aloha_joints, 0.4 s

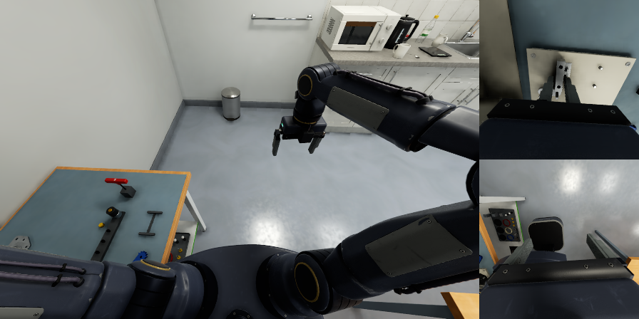R joints -4 7 13 96 -21 83 20, 394 -207 277, 0 0 -100, 0 -100 0, 110. L joints 68 15 -48 118 32 37 -54, -41 519 27, 0 0 -100, 99 -13 0, 22. Torso joints 492. Base. Camera 47 -5 680, 62 -5 -78, -8 -100 0
[1.181, 0.268, -0.832, 2.063, 0.565, 0.641, -0.938, 0.20, -0.065, 0.126, 0.221, 1.682, -0.365, 1.449, 0.352, 1.00, 0.492, 0.000, 0.000, 0.000]

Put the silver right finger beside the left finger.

[1.153, 0.238, -0.857, 2.061, 0.521, 0.659, -0.901, 0.20, -0.064, 0.126, 0.221, 1.682, -0.365, 1.448, 0.351, 1.00, 0.492, 0.000, 0.000, 0.000]
